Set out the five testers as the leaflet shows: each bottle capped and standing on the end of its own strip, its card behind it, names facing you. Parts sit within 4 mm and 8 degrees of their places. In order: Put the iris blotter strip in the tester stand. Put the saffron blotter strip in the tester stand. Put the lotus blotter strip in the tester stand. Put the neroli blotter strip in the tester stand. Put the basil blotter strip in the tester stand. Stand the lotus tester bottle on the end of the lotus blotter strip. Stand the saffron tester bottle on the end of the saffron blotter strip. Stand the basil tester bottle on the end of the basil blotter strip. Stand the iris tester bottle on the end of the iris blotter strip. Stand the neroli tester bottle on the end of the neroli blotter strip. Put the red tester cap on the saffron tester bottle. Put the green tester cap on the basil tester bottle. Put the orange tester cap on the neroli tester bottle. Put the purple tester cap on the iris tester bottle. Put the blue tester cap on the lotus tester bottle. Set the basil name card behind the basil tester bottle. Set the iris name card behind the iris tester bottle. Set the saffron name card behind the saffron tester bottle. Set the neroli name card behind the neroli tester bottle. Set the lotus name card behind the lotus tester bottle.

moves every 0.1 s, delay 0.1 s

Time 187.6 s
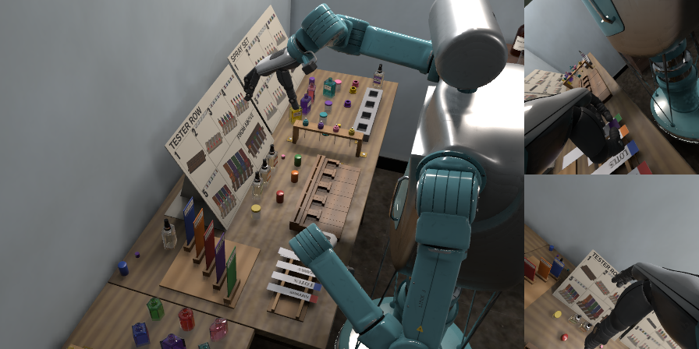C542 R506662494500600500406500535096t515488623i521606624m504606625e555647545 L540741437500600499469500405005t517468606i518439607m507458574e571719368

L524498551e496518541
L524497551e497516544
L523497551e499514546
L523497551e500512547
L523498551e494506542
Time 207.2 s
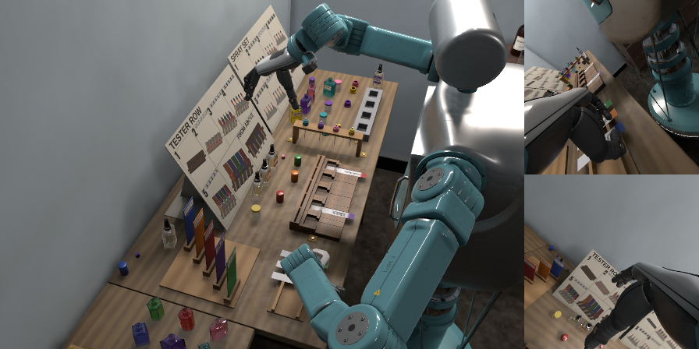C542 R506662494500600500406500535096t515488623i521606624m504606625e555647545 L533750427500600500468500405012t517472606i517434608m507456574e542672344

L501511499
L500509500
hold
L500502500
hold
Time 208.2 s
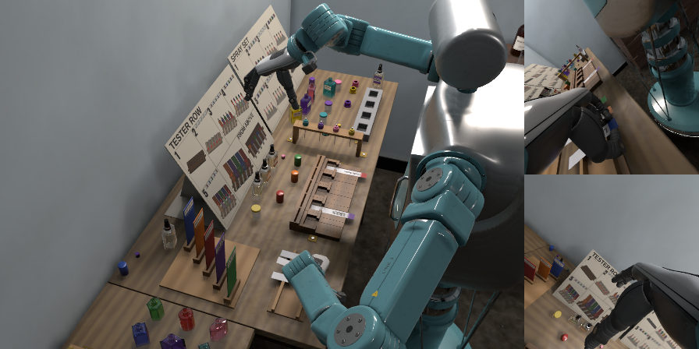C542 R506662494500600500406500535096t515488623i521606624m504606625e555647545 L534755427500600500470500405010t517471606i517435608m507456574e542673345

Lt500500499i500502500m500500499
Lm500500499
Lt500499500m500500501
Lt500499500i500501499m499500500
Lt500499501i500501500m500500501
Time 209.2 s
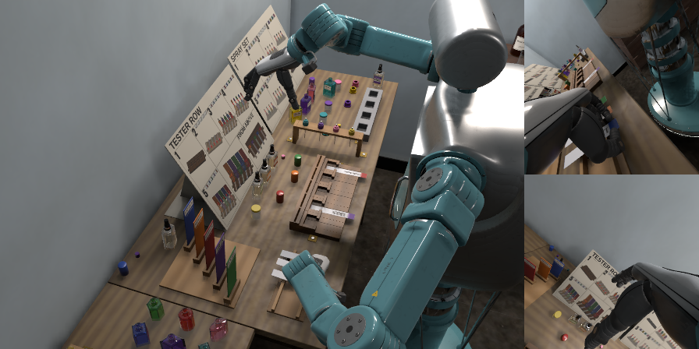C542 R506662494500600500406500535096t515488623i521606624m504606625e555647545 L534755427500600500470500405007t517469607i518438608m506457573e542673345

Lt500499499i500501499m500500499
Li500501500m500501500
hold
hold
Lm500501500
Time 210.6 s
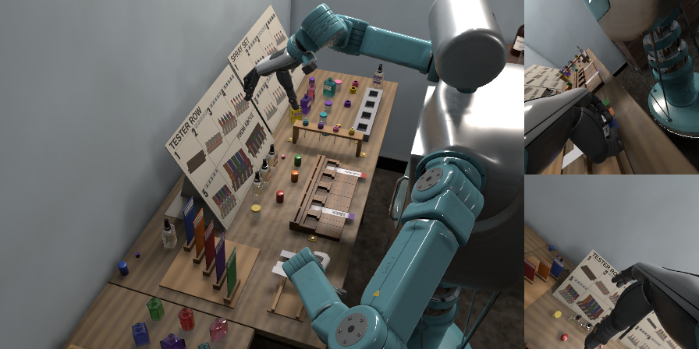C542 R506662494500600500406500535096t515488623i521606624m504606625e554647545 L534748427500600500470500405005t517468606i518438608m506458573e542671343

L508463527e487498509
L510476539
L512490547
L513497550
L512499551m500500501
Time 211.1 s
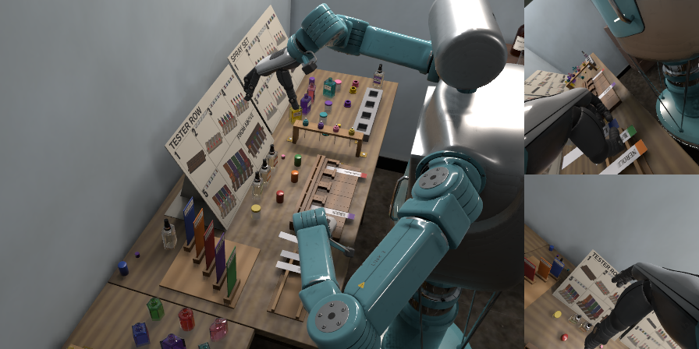C542 R506662494500600500406500535096t515488623i521606624m504606625e554647545 L539738445500600500470500405005t517468606i518439608m506458573e534675351

L513500552500500500500
L516500553
L518500552m500501500
L519500550
L521500549501501500500m500501500
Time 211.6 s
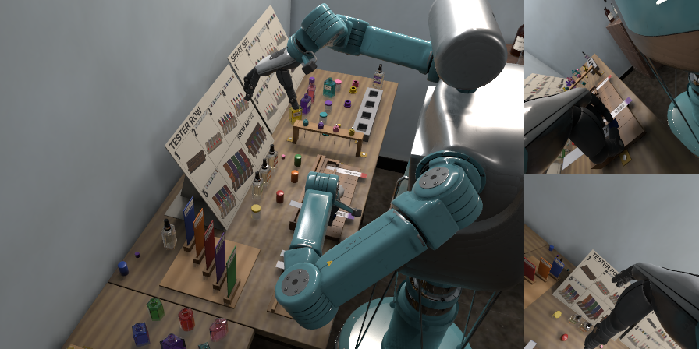C542 R506662494500600500406500535096t515488623i521606624m504606625e554647545 L546738473500600499470500405004t517468606i518439608m506459574e522690378

L523500548m500500501
L525499546e502511554
L527499544
L529498544m500500501
L531500543
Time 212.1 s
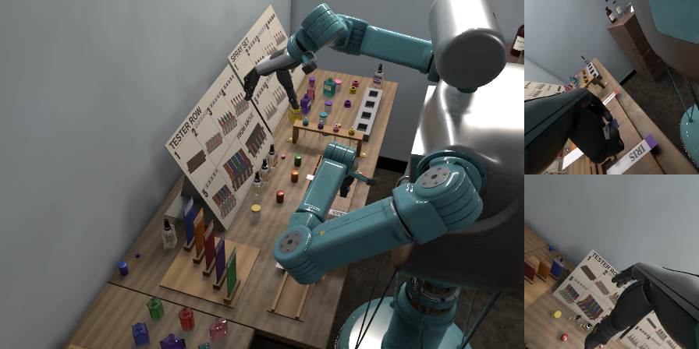C542 R506662494500600500406500535096t515488623i521606624m504606625e555647545 L559737498500600500469500405004t517468606i518439608m506459574e521698408

L528509540
L523519534m500501500
L514526520
L506528507
L501520500m500500501
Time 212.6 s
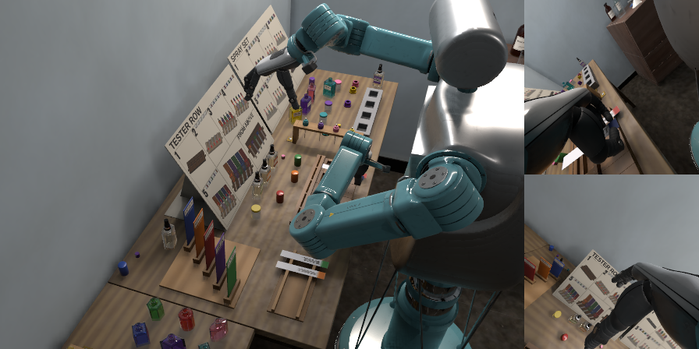C542 R506662494500600500406500535096t515488623i521606624m504606625e555647545 L571745515500600500469500405004t517468606i518439608m507460575e530703428

L500508499
L500502500
hold
hold
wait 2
L500503499500501493500
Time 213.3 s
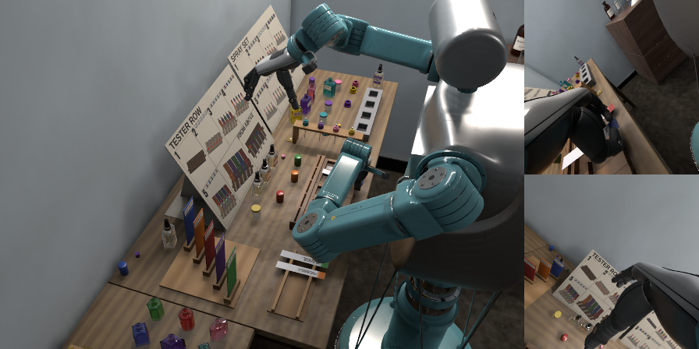C542 R506662494500600500406500535096t515488623i521606624m504606625e555647546 L571749515500600500469500405004t517468606i518439608m507460576e532706427

L500506499501501488500
L499508499501501489500
L499509500501500493500
L500510500501500496500
L501510500
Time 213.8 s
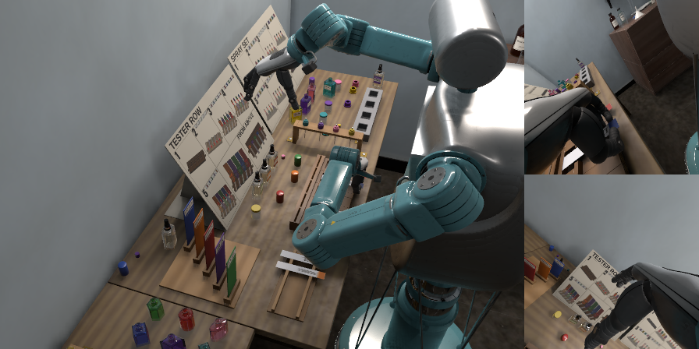C542 R506662494500600500406500535096t515488623i521606624m504606625e555647546 L571752514515599501468506405004t517468606i518439608m507460576e532707424

hold
L500502501
hold
hold
hold
hold
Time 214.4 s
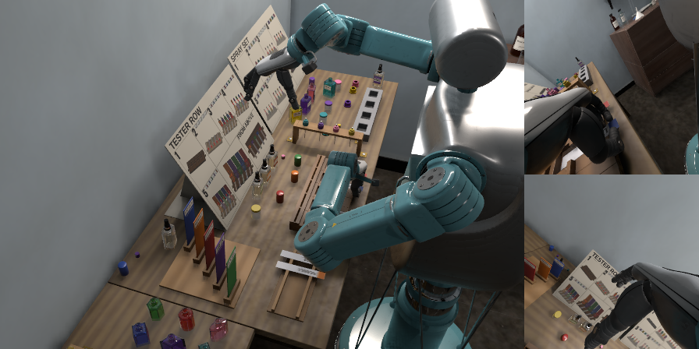C542 R506662494500600500406500535096t515488623i521606624m504606625e555647546 L571755514516599502468507405004t517468606i518439608m507460576e533708423

hold
Lt500505502i499495500m500497498
Lt500506502i499494500
Lt500504500
Lt500501499i500499500m500499500
Lt500499499
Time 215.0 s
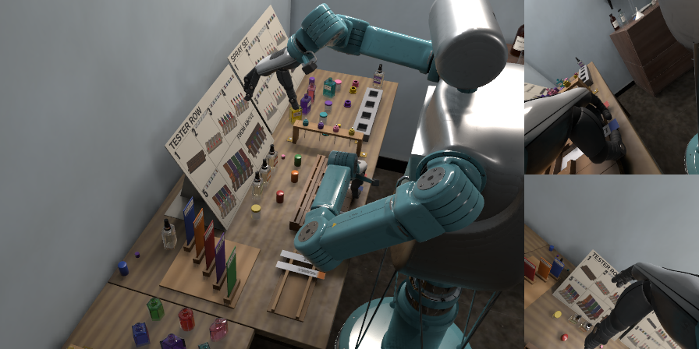C542 R506662494500600500406500535096t515488623i521606624m504606625e555647546 L572755514516599502468507405012t517472606i517434608m507457574e533708423

hold
hold
L500501500
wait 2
L500492500
L500477499
L497467491500500501500
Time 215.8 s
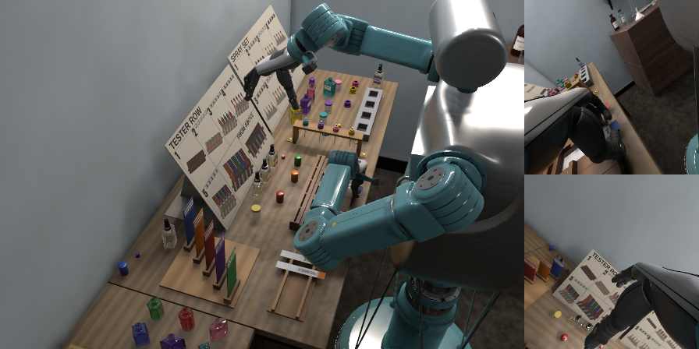C542 R506662494500600500406500535096t515488623i521606624m504606625e555647546 L571751514516599502468507405012t517472606i517434608m507457574e532707423

L491467479500500502500e481485485
L484475467499500503500
L480487458499500503500
L479496453499500502500
L479499452499500502500
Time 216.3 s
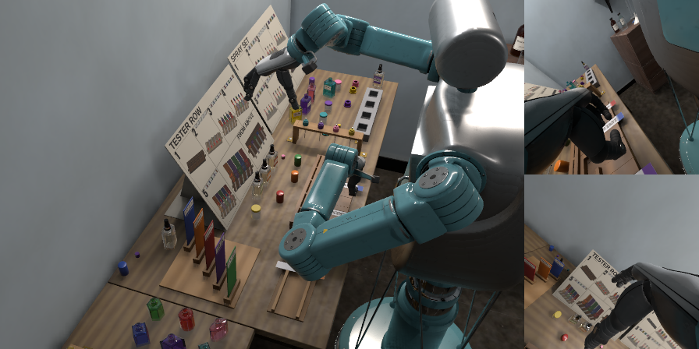C542 R506662494500600500406500535096t515488623i521606624m504606625e555647546 L565740499512599502468505405012t517472606i517434608m507457574e525702412

L479500452499500502500
L478500452499500502500
L478500451499500502500
L478500451500500502500
L478500450499500502500
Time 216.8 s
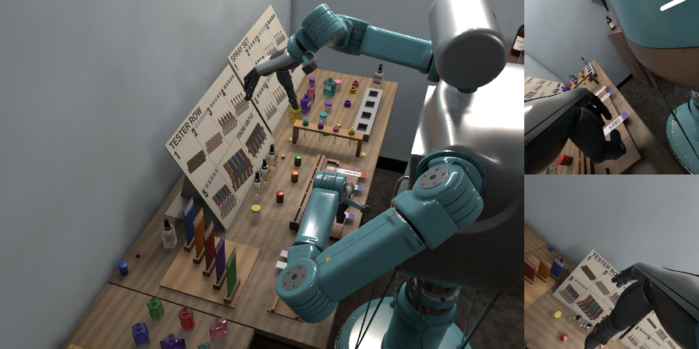C542 R506662494500600500406500535096t515488623i521606624m504606625e555647546 L552740470507600502469504405012t517472606i517434608m507457574e524692378

L478500450499500502500
L478499451499500502500
L478499451499500502500
L478504453499500503500
L480513457
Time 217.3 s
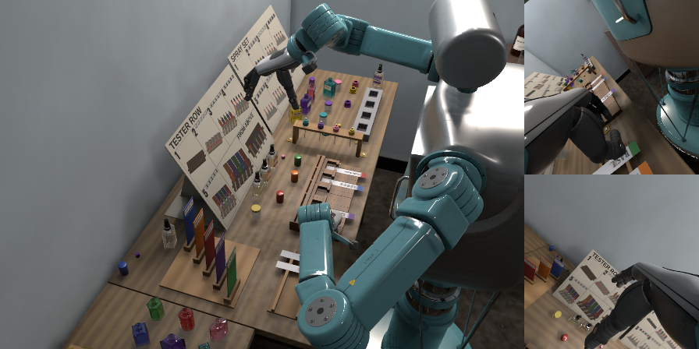C542 R506662494500600500406500535096t515488623i521606624m504606625e555647546 L542739446503600501469502405012t517472606i517434608m507457574e531680357

L485522468499500502500
L492528484
L497523496500500501500
L500512500
hold
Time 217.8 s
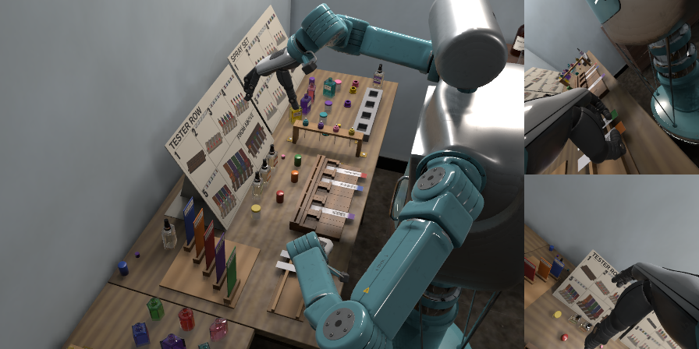C542 R506662494500600500406500535096t515488623i521606624m504606625e555647546 L536750435501600500469501405012t517472606i517434608m507457574e538676348

L500499500
hold
L500499500
hold
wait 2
L500505500500499501500
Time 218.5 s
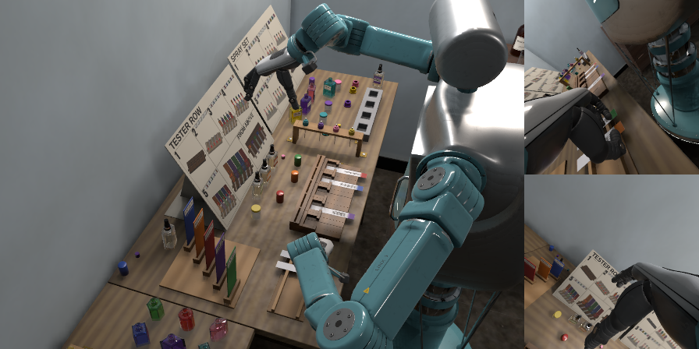C542 R506662494500600500406500535096t515488623i521606624m504606625e555647545 L536750435501600500469500405012t517472606i517434608m507457574e538676348

L501510500500498501500
L501511500
L500509500
L499506500
hold
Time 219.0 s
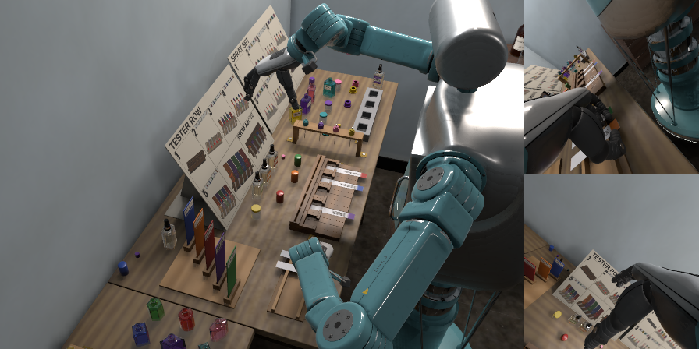C542 R506662494500600500406500535096t515488623i521606624m504606625e555647545 L537754435500600500470500405012t517472606i517434608m507457574e538678349

hold
hold
Lt500496500i500504500
Lt500499500i500501500m500500499
Lt500499500i500502500m500499500
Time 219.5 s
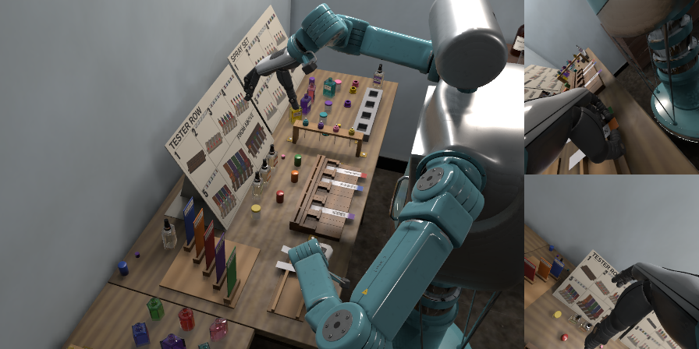C542 R506662494500600500406500535096t515488623i521606624m504606625e555647546 L536755435500600500470500405009t517471606i518435608m507457574e538678349

Lt500501500
Li500502500m500500499
Lt500498500i500501500m500500501
Lt500499500i500501500m500500499
Lt500498500i500501500m500500501
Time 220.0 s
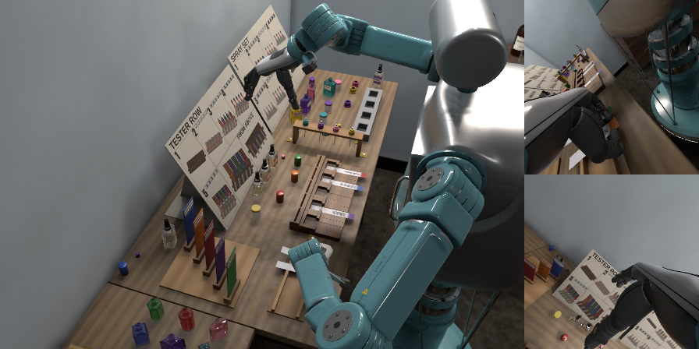C542 R506662494500600500406500535096t515488623i521606624m504606625e555647546 L536755435500600500470500405009t517471606i518437608m507456573e538678349

Li500502499
Lm500500499
Lm500500498
Li500501500m500500497
Lm499500501
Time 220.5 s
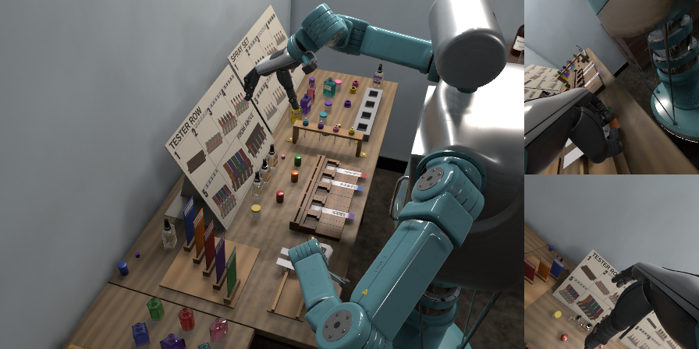C542 R506662494500600500406500535096t515488623i521606624m504606625e555647546 L536755435500600500470500405006t517469606i518438607m507456572e538678349

Lt501499499m500500501
Lm499500500
Lm500501500
Lt500499500
Li500501500m500501500
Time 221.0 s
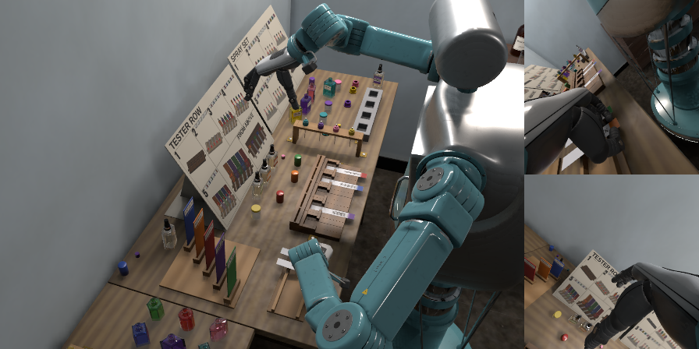C542 R506662494500600500406500535096t515488623i521606624m504606625e555647546 L536755435500600500470500405005t518468606i518439607m506457572e538678349

hold
Lm500501500
hold
hold
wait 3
L500484501
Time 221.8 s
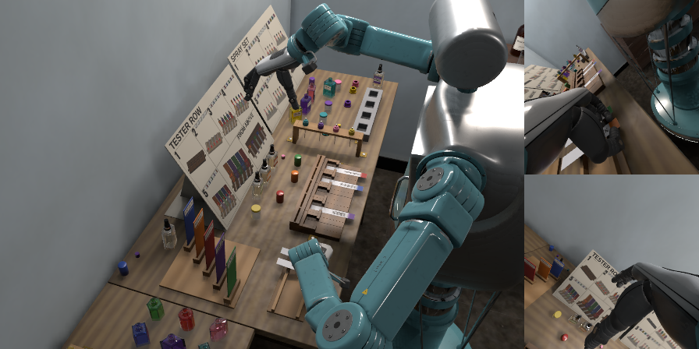C542 R506662494500600500406500535096t515488623i521606624m504606625e555647546 L536755435500600500470500405004t518468606i518439608m506458573e538678349

L502469505e497487498
L509467517
L517474529
L522483539500501499500
L524491543
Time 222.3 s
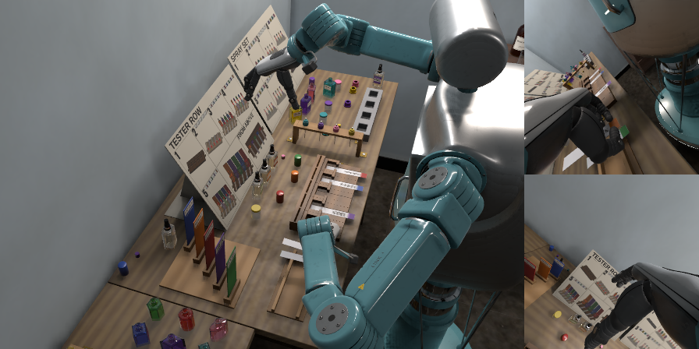C542 R506662494500600500406500535096t515488623i521606624m504606625e555647546 L541742444500600500470500405004t518468606i518439608m506458573e535677351

L526496545
L527497545
L525504542500501500500
L521513536m500500501
L514522523e501519526
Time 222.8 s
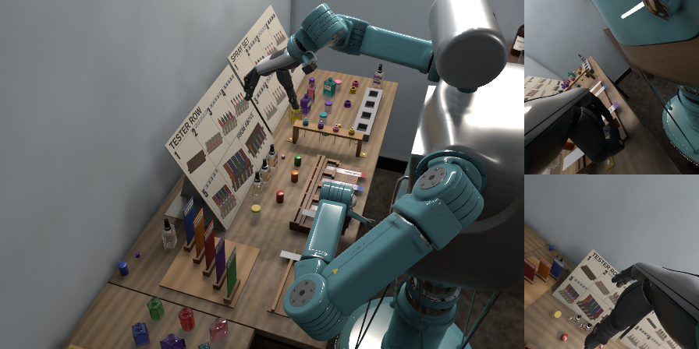C542 R506662494500600500406500535096t515488623i521606624m504606625e555647545 L554741467500600500469500405004t518468606i518439608m506458573e526693374

L506525510e505512510
L501517502
L500507500
hold
hold
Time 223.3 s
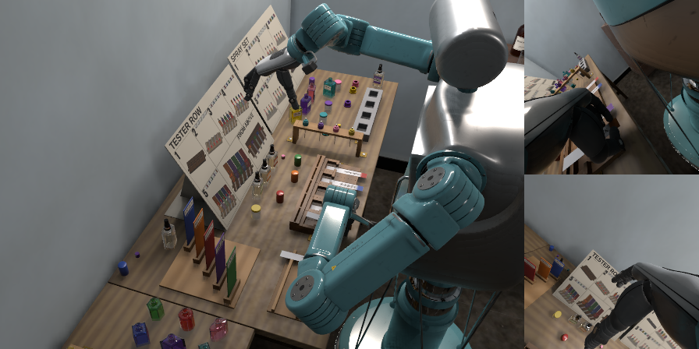C542 R506662494500600500406500535096t515488623i521606624m504606625e555647545 L557750472500600500469500405004t518467606i518439608m506459573e527699381

hold
L500500500
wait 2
L499502500500502494500
L499504500500503488500
L498506500500502489500
L499508500500502493500
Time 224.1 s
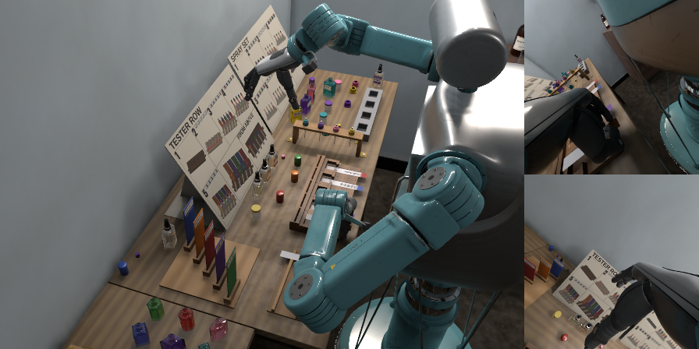C542 R506662494500600500406500535096t515488623i521606624m504606625e555647546 L557751472512599500466504406004t518467606i518439608m506459573e526697380

L500509500500501496500
L500509500
L500506500
hold
hold
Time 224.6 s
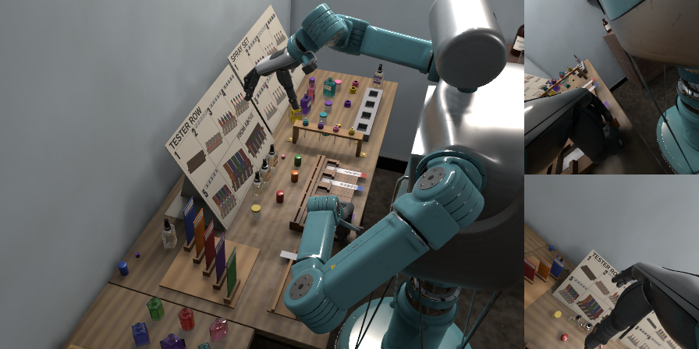C542 R506662494500600500406500535096t515488623i521606624m504606625e555647546 L557754472516599500465505406004t518467606i518439608m506459573e527698381

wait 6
Lt500501500i500499500
Lt500502500i500498500
Lt500503500i500497500
Lt500504500i500496500
Li499496500
hold
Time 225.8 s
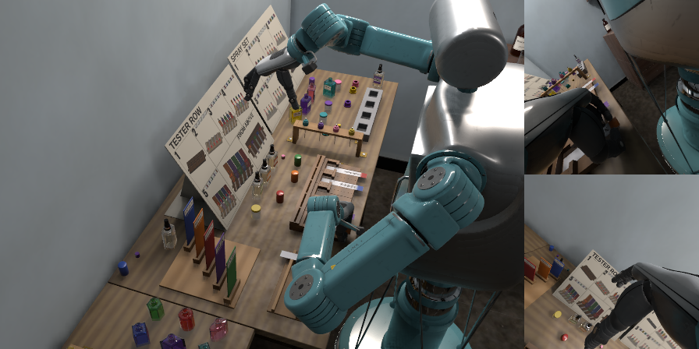C542 R506662494500600500406500535096t515488623i521606624m504606625e555647546 L557754472516599500466505406008t518470606i518436608m506458573e527698381

hold
L500500501
Li500501500m500499500
Lm500498501
L500501500
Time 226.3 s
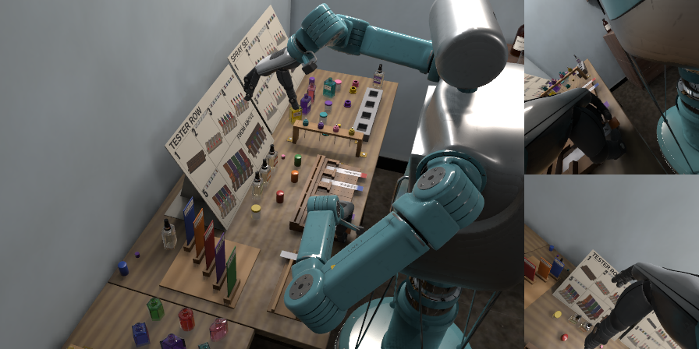C542 R506662494500600500406500535096t515488623i521606624m504606625e555647546 L557754472516599500465505406011t518472606i517434608m506458573e527698381

hold
L500492500
L500475499500500501500
L495465491500499503500
L487466476500499504500
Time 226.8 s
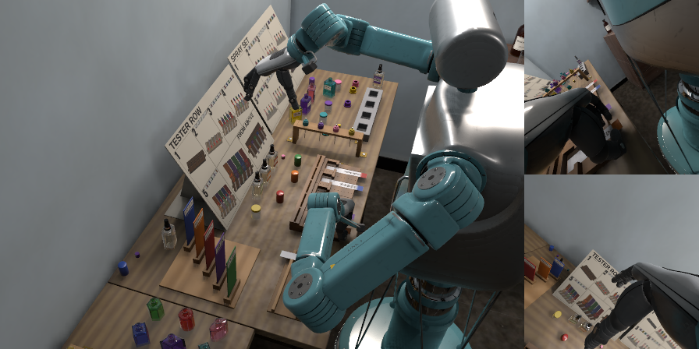C542 R506662494500600500406500535096t515488623i521606624m504606625e555647546 L557750472515599500466505406012t518472606i517434608m506457574e526697381

L479476463500499505500
L474488456500499505500
L473499454500499505500
L473509455499499505500
L478519466499499505500
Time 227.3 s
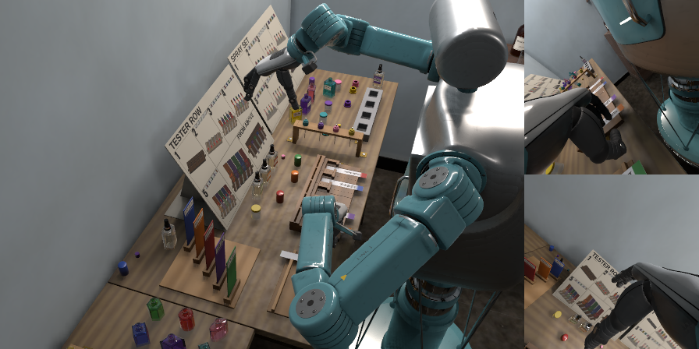C542 R506662494500600500406500535096t515488623i521606624m504606625e555647546 L544740450505600500467502405012t518472606i517434608m506457574e531680356

L487527482500499504500
L495524494
L499512499
L500503500
L500501500
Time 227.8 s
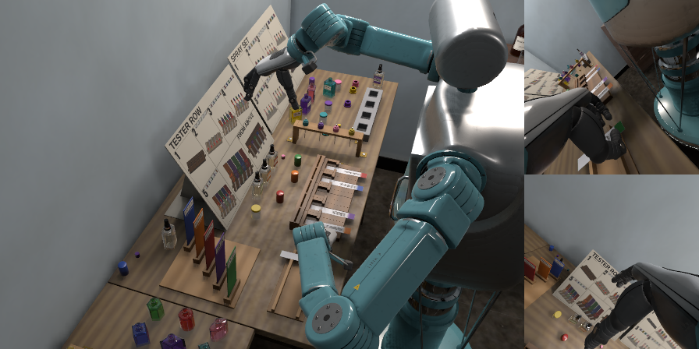C542 R506662494500600500406500535096t515488623i521606624m504606625e555647546 L539750443501600500468501405012t518472606i517434608m506457574e534680354

hold
hold
hold
hold
L500505502500499500500
L500511503500498500500
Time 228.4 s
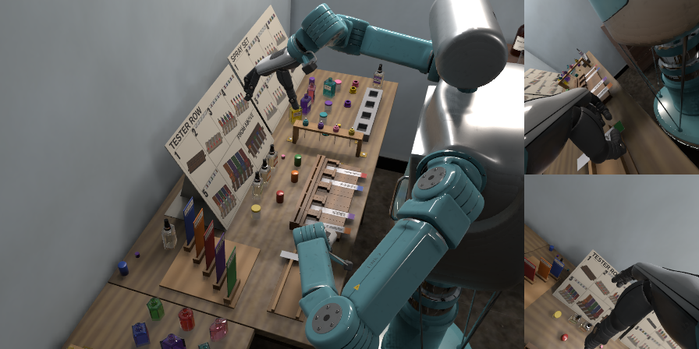C542 R506662494500600500406500535096t515488623i521606624m504606625e555647546 L539750443500600500468500405012t518472606i517434608m506457574e534681354

L500512501
L500509500
L500505500
hold
hold
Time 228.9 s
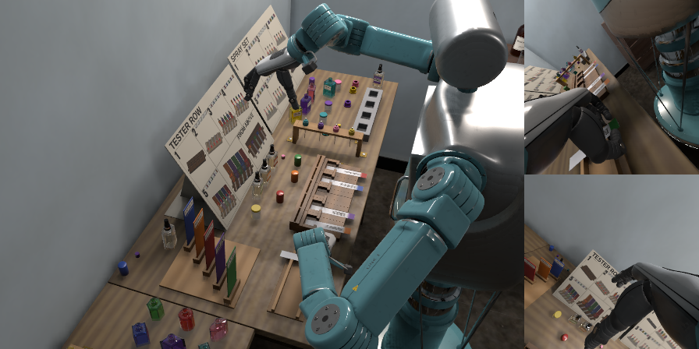C542 R506662494500600500406500535096t515488623i521606624m504606625e555647546 L539755444501600500470500405012t518472606i517434608m506457574e534683355

hold
Lt499497501i500502500
Lt499499500m500500499
Lt500499500m500499500
Lm500499500
Lt500499500i500501500m500500499
Lt500498500m500500501
Lt500499500i500502500m500500499
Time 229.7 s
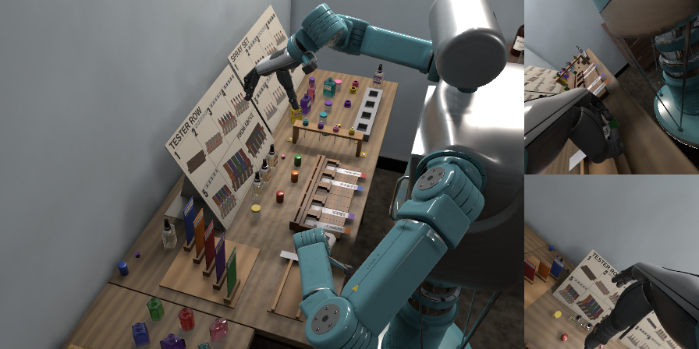C542 R506662494500600500406500535096t515488623i521606624m504606625e555647546 L539755444501600500470500405009t517470606i518436608m506456573e534683355

Lt500499500m500500501
Lm500500499
Lt500499500i500501499m500500499
Lm500500501
Li500502500m500500499
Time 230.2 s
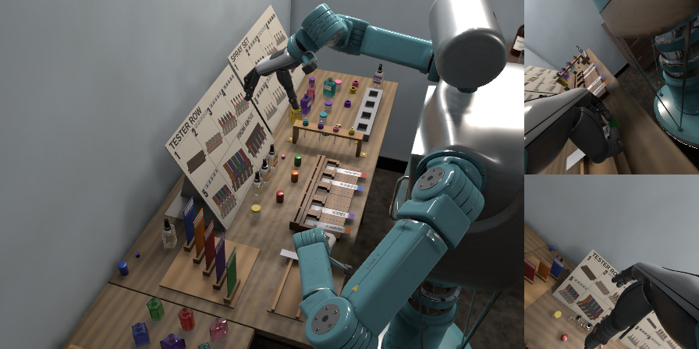C542 R506662494500600500406500535096t515488623i521606624m504606625e555647546 L539755444501600500470500405006t517468606i518438607m506456573e534683355

hold
Lm500500498
Lt500499500m500500498
Li500501499m500501500
hold
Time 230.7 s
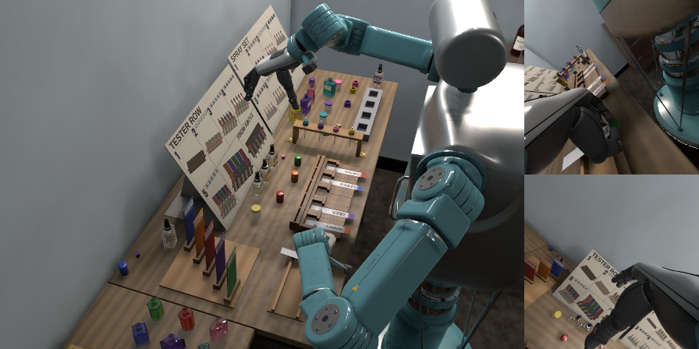C542 R506662494500600500406500535096t515488623i521606624m504606625e555647546 L539755444501600500470500405005t517468606i518439608m506457571e534683355

hold
Li500501500
hold
hold
hold
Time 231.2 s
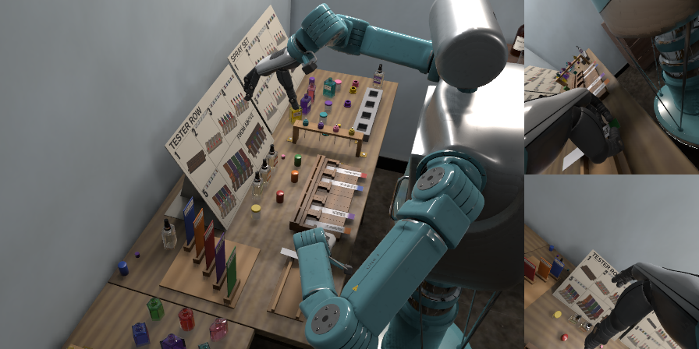C542 R506662494500600500406500535096t515488623i521606624m504606625e555647546 L539755444501600500470500405005t517468606i518439608m506457572e534683355

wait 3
L501485501
L503471504e495489499
L509469517e489496509
L515475530499500500500
L519484540
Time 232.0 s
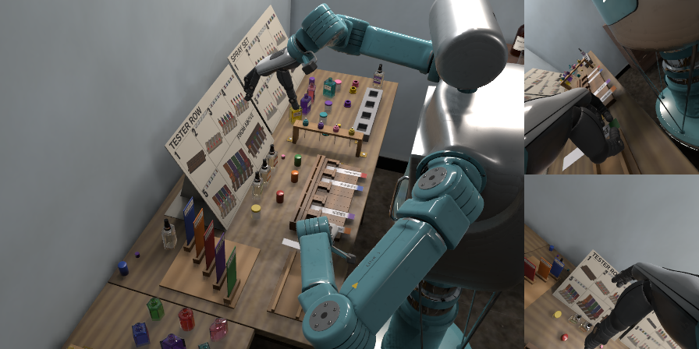C542 R506662494500600500406500535096t515488623i521606624m504606625e555647545 L541745447500600500470500405005t517468606i518439608m506457572e532681356

L521492544
L522496545
L522497545
L522497546501501500500
L522497547
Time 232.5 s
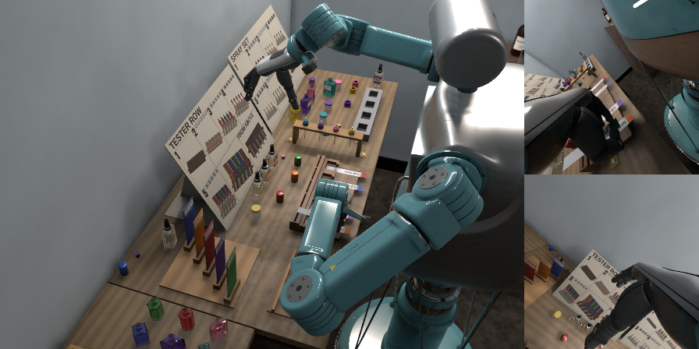C542 R506662494500600500406500535096t515488623i521606624m504606625e555647545 L553740472500600499470499405005t517468606i518439608m506457572e523696385

L523497546
L523498545
L522506542e507511549
L519515538
L511523524
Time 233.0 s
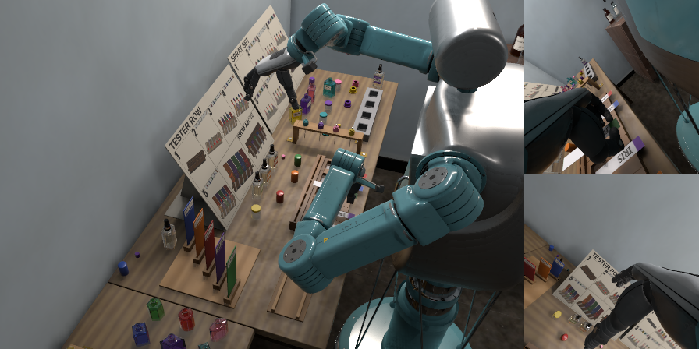C542 R506662494500600500406500535096t515488623i521606624m504606625e554647545 L564741496500600499469500405005t517468606i518439608m506457572e526703412

L505524509
L501516501501501500500
L500506499
hold
hold
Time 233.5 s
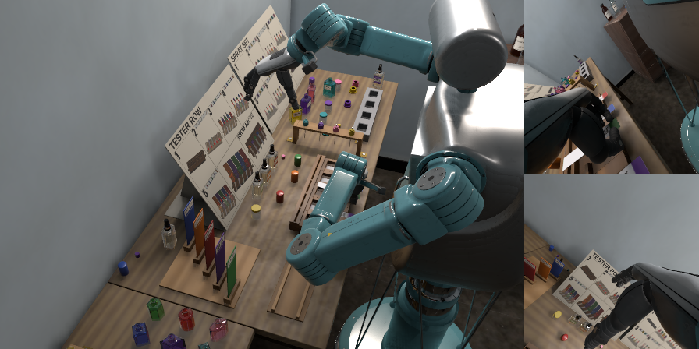C542 R506662494500600500406500535096t515488623i521606624m504606625e554647545 L566749500500600500468500405005t517468606i518439608m506457572e528706413

L499500500
hold
hold
hold
L499502499498501494500
L499505499497501488500
